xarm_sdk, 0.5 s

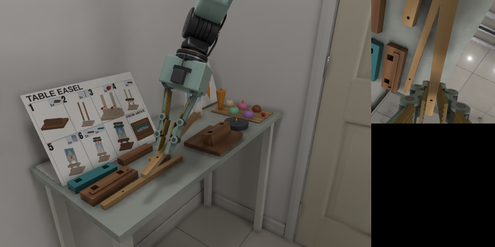R 721 48 144, 3 45 -89, -96 -24 -16, 17. Camera 254 526 486, 59 -71 -39, -78 -63 -2
arm.set_servo_cartesian([721.3, 48.4, 144.2, -169.8, 25.0, -71.3])
arm.set_gripper_position(81)

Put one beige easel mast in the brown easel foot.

arm.set_servo_cartesian([729.7, -17.3, 164.4, -165.0, 12.0, -57.9])
arm.set_gripper_position(0)
